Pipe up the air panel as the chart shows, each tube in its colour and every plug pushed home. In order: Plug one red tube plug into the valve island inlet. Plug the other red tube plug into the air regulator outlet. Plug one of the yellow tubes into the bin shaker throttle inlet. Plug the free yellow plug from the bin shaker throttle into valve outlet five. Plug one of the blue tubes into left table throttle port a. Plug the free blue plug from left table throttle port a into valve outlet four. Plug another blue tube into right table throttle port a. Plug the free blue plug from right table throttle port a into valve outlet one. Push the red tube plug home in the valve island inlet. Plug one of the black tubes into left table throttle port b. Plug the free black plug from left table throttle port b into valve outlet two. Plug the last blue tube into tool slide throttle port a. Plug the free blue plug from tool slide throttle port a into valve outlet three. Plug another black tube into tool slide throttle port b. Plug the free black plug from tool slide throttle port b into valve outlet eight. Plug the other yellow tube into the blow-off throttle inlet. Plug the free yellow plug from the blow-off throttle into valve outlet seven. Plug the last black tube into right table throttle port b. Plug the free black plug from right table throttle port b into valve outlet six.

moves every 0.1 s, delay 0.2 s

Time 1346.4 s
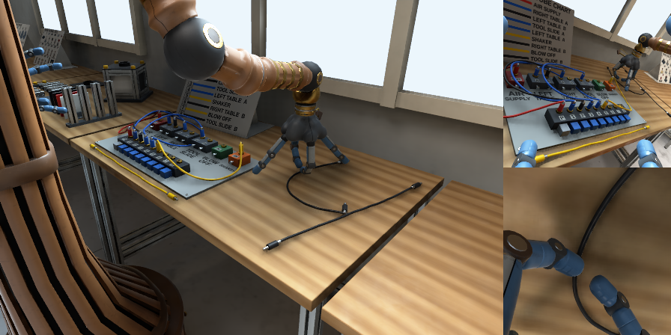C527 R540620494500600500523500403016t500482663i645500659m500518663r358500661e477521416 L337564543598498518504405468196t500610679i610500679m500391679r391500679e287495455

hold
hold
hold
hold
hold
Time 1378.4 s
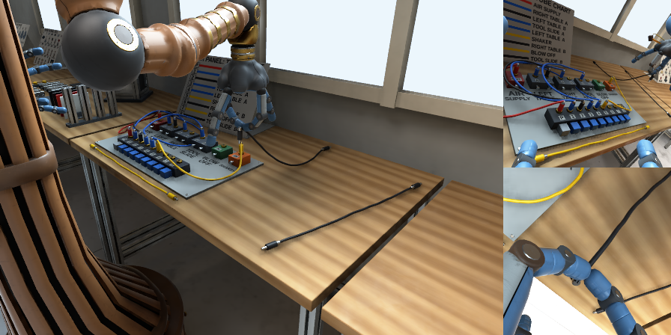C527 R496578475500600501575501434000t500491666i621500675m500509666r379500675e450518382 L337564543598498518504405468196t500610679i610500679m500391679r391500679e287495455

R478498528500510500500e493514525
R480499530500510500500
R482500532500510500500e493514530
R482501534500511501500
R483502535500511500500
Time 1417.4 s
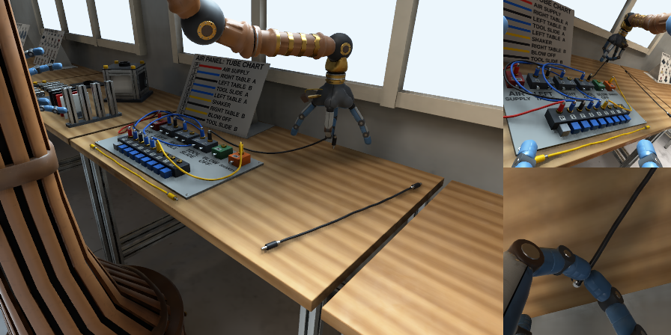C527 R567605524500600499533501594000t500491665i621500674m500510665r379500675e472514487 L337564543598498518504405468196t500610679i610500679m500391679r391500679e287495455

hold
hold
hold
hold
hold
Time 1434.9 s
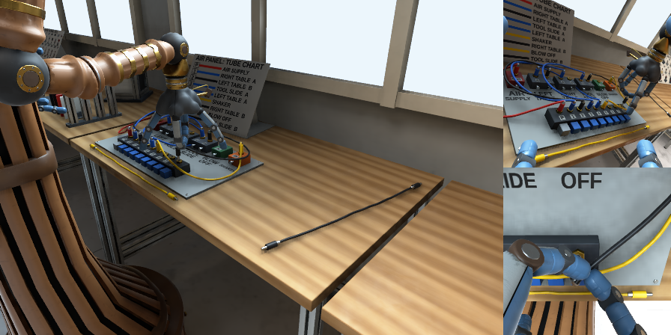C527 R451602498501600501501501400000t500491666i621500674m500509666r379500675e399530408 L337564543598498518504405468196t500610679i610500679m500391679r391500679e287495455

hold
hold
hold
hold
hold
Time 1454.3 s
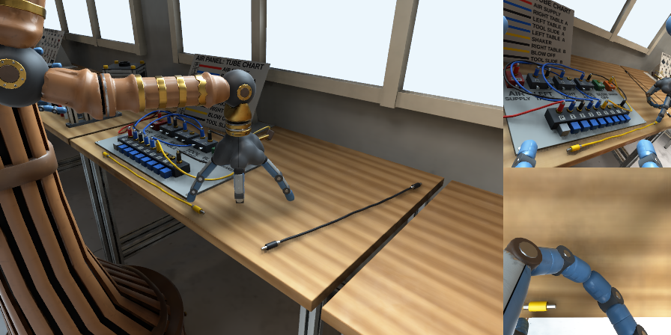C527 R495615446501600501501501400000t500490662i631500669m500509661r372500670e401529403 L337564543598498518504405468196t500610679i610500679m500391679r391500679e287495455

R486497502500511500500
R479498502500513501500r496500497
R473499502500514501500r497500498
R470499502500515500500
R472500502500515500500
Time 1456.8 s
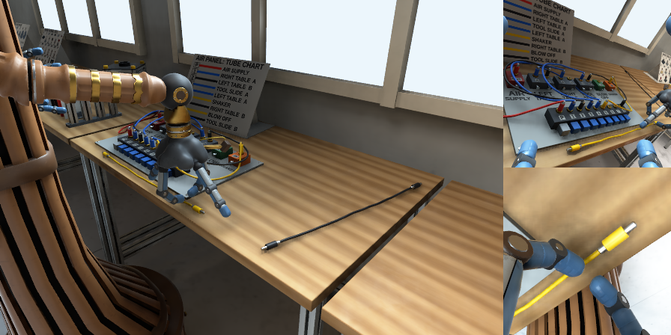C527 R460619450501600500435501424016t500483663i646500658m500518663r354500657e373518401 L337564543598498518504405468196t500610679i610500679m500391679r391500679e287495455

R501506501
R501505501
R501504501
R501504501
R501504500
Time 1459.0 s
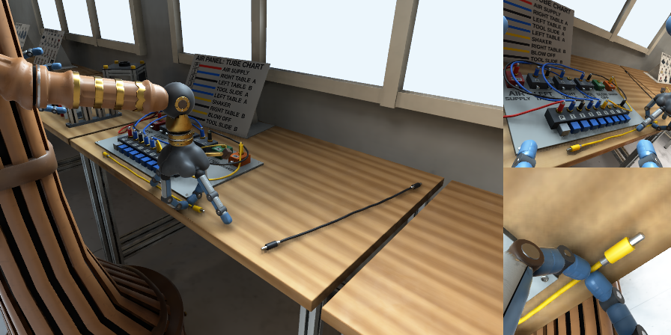C527 R461624450501600500436501424000t500491666i646500658m500510666r354500657e375519403 L337564543598498518504405468196t500610679i610500679m500391679r391500679e287495455

Ri491500508r508500506
Ri492500507r508500506
Ri493500505r508500506
R501500500500501500500i495500504r508500506
Ri497500502r508500506
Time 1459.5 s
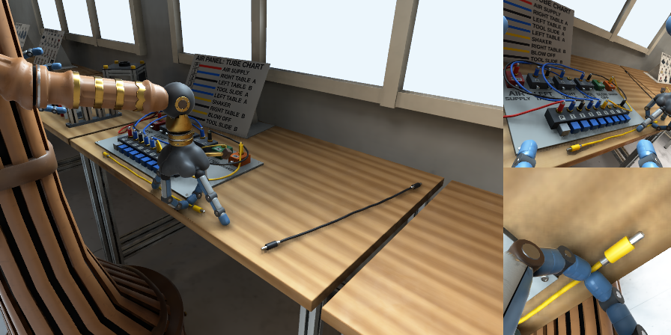C527 R461624450501600500436501424000t500492665i636500666m500510665r361500663e375519403 L337564543598498518504405468196t500610679i610500679m500391679r391500679e287495455

R501500500i495500503r508500505
R501498500i497500502r508500505
R501496501i496500503r508500505
R501493501i495500503r508500505e501499496
R501491501i498500501r508500505
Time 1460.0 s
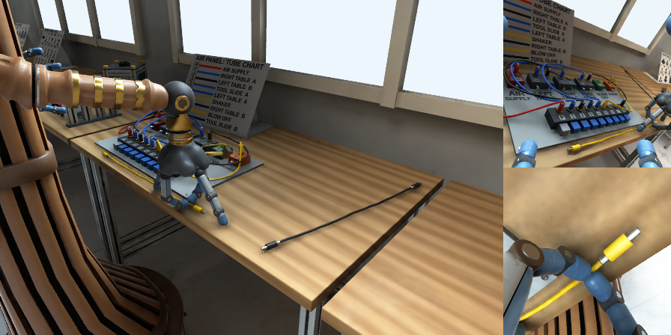C527 R461623450501600500435501424000t500492665i631500669m500510665r369500669e374519403 L337564543598498518504405468196t500610679i610500679m500391679r391500679e287495455

R501490500i501500499r507500504
R502489499i499500500
R504488499i497500502
R505487498
R507487496i496500502
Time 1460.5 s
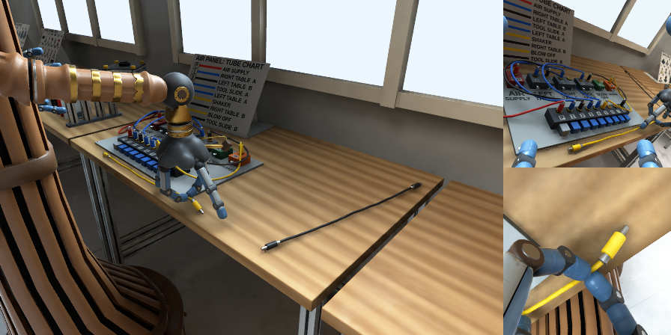C527 R461617450502600500435501424000t500492665i628500671m500510665r378500674e374518401 L337564543598498518504405468196t500610679i610500679m500391679r391500679e287495455

R509486494i499500500
R510486494
R509487494i498500501
R507489494i496500502e504500497
R505493497
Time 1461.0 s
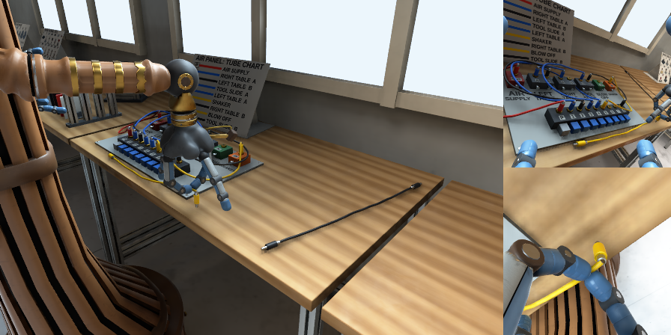C527 R465610447501600500435501424000t500492665i625500673m500510665r379500675e373518401 L337564543598498518504405468196t500610679i610500679m500391679r391500679e287495455

R502497499i498500501
hold
hold
hold
hold
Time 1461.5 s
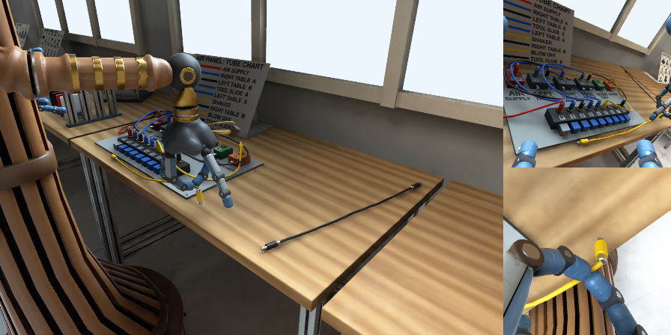C527 R466607445501600500435501424000t500492665i621500675m500510665r379500675e374518400 L337564543598498518504405468196t500610679i610500679m500391679r391500679e287495455

hold
hold
hold
hold
hold
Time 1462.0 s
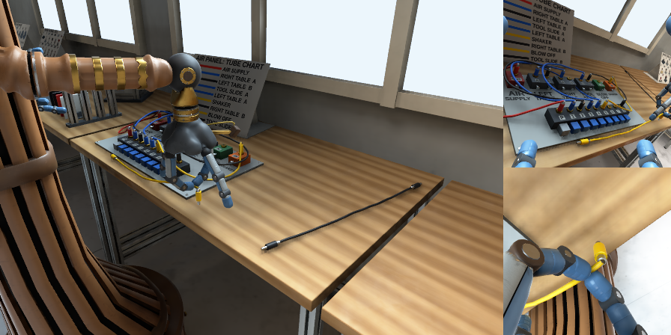C527 R466607446501600500435501424000t500492665i621500675m500510665r379500675e374518400 L337564543598498518504405468196t500610679i610500679m500391679r391500679e287495455

hold
hold
hold
hold
hold
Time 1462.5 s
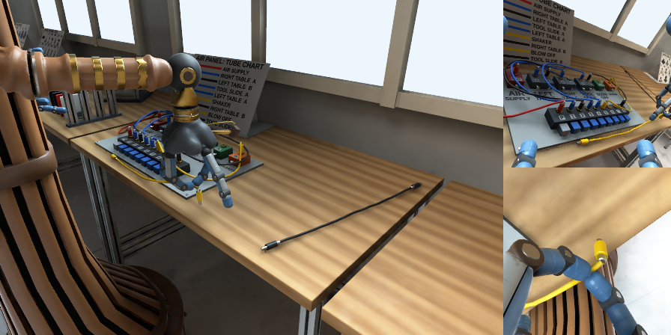C527 R466607446501600500435501424000t500492665i621500675m500510665r379500675e374518400 L337564543598498518504405468196t500610679i610500679m500391679r391500679e287495455

hold
hold
hold
hold
hold
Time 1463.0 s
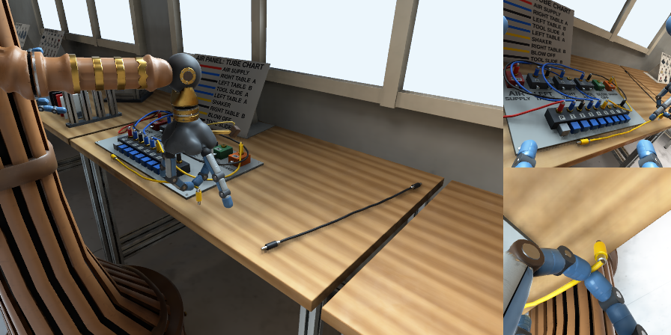C527 R466607446501600500435501424000t500492665i621500675m500510665r379500675e374518400 L337564543598498518504405468196t500610679i610500679m500391679r391500679e287495455

hold
hold
hold
hold
hold
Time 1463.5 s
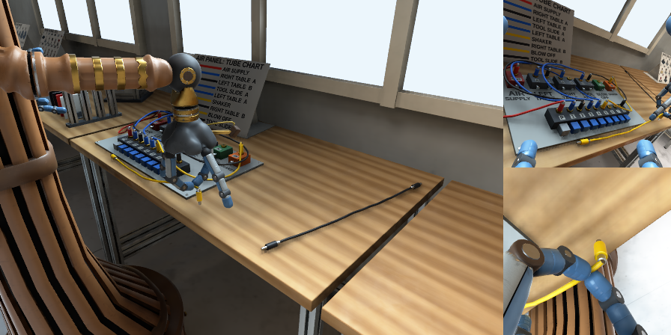C527 R466607446501600500435501424000t500492665i621500675m500510665r379500675e374518400 L337564543598498518504405468196t500610679i610500679m500391679r391500679e287495455

hold
hold
hold
hold
hold
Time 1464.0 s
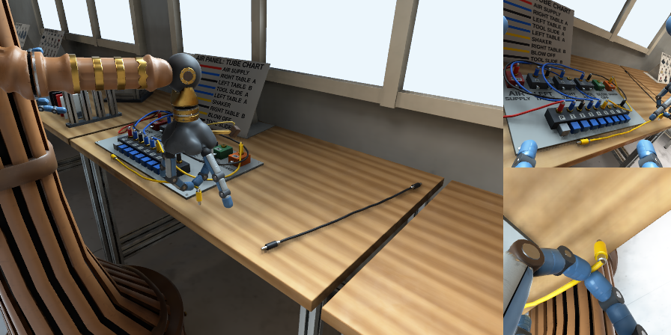C527 R466607446501600500435501424000t500492665i621500675m500510665r379500675e374518400 L337564543598498518504405468196t500610679i610500679m500391679r391500679e287495455

hold
hold
hold
hold
hold
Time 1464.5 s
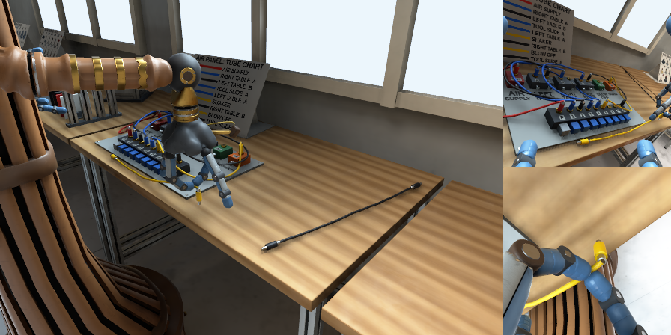C527 R466607446501600500435501424000t500492665i621500675m500510665r379500675e374518400 L337564543598498518504405468196t500610679i610500679m500391679r391500679e287495455

hold
hold
hold
hold
hold
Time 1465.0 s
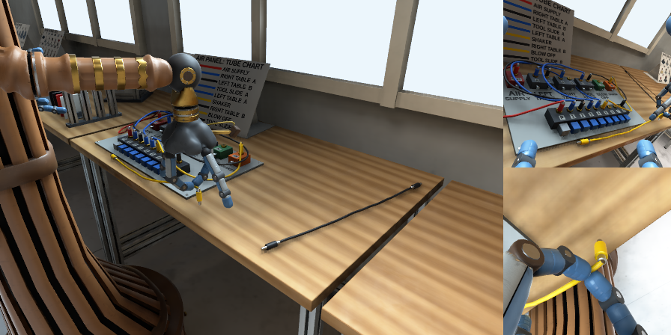C527 R466607446501600500435501424000t500492665i621500675m500510665r379500675e374518400 L337564543598498518504405468196t500610679i610500679m500391679r391500679e287495455

hold
hold
hold
hold
hold
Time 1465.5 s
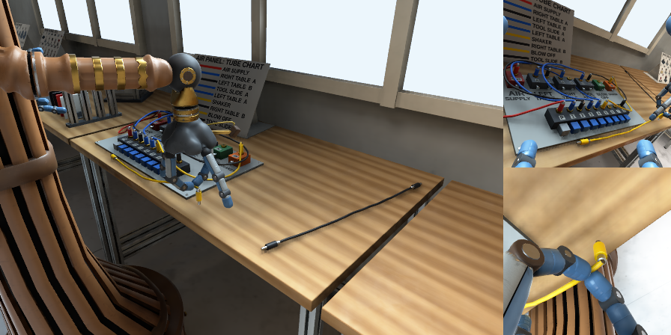C527 R466607446501600500435501424000t500492665i621500675m500510665r379500675e374518400 L337564543598498518504405468196t500610679i610500679m500391679r391500679e287495455

hold
hold
hold
hold
hold
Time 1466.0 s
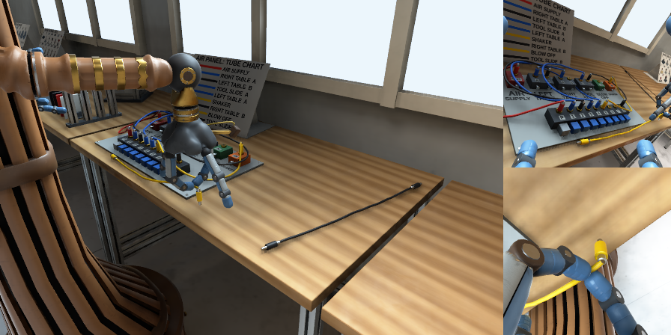C527 R466607446501600500435501424000t500492665i621500675m500510665r379500675e374518400 L337564543598498518504405468196t500610679i610500679m500391679r391500679e287495455

hold
hold
hold
hold
hold
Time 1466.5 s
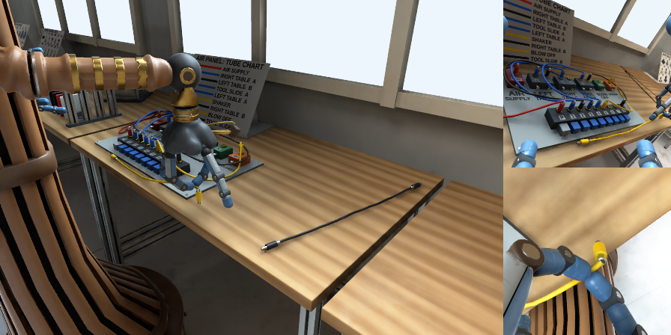C527 R466607446501600500435501424000t500492665i621500675m500510665r379500675e374518400 L337564543598498518504405468196t500610679i610500679m500391679r391500679e287495455

hold
hold
hold
hold
hold
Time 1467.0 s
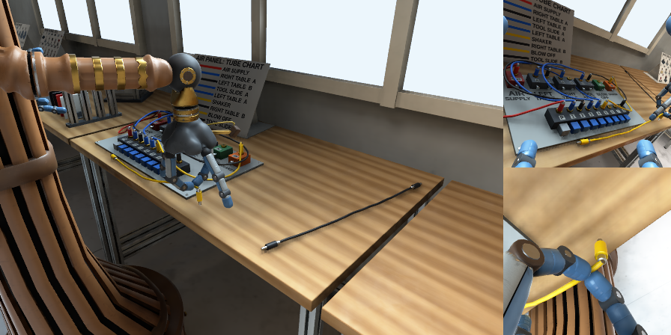C527 R466607446501600500435501424000t500492665i621500675m500510665r379500675e374518400 L337564543598498518504405468196t500610679i610500679m500391679r391500679e287495455

hold
hold
hold
hold
hold
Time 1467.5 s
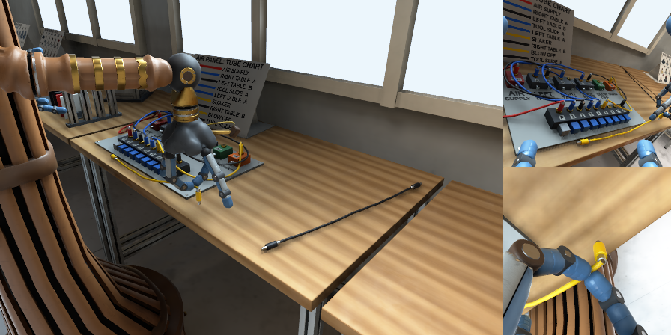C527 R466607446501600500435501424000t500492665i621500675m500510665r379500675e374518400 L337564543598498518504405468196t500610679i610500679m500391679r391500679e287495455

hold
hold
hold
hold
hold
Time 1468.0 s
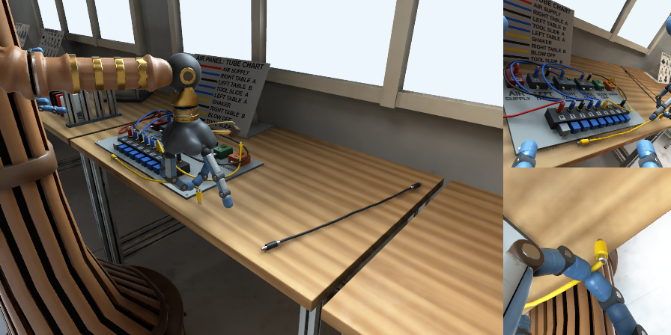C527 R466607446501600500435501424000t500492665i621500675m500510665r379500675e374518400 L337564543598498518504405468196t500610679i610500679m500391679r391500679e287495455

hold
hold
R507496495
R514490489
R520485483
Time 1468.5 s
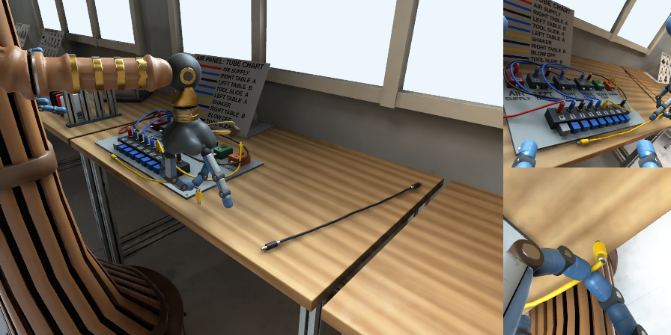C527 R466607445501600500435501424000t500492665i621500675m500510665r379500675e374518400 L337564543598498518504405468196t500610679i610500679m500391679r391500679e287495455

R525482478e512506501
R527481476
R528482477
R528483478
R527484479e520510505
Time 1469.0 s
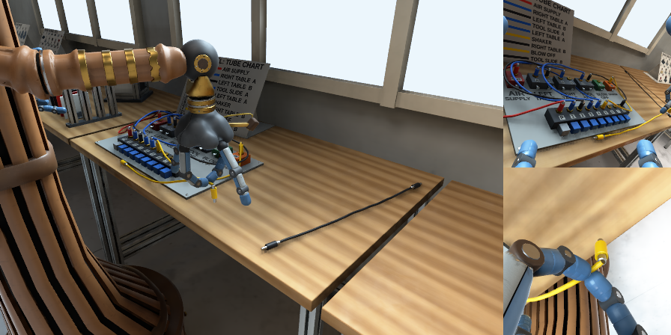C527 R478598434501600501435501424000t500492665i621500675m500510665r379500675e379521401 L337564543598498518504405468196t500610679i610500679m500391679r391500679e287495455

R528484479
R529483479
R530484479499499500500e526511509
R530485479
R530485477499498500500
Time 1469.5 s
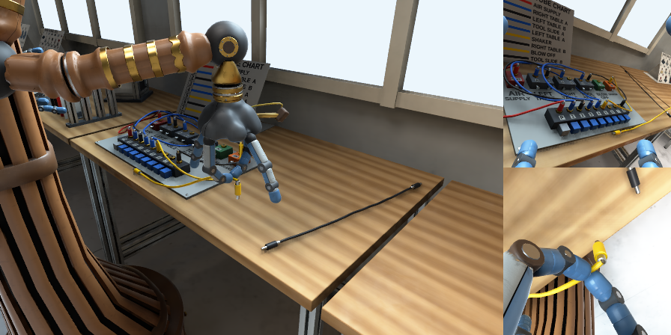C527 R493589422501600501435501424000t500492665i621500675m500510665r379500675e389527405 L337564543598498518504405468196t500610679i610500679m500391679r391500679e287495455

R530485474499498500500
R530485474499498500500e534510515
R531484474499498500500
R531485476499497500500
R531487478
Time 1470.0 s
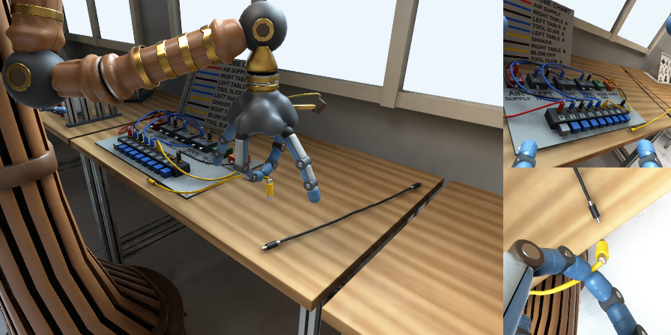C527 R509581408501600501438501421000t500492665i621500675m500510665r379500675e406533413 L337564543598498518504405468196t500610679i610500679m500391679r391500679e287495455

R527489483498498499500
R523491488
R520492490498499500500
R522493491498499500500
R525494493498498500500
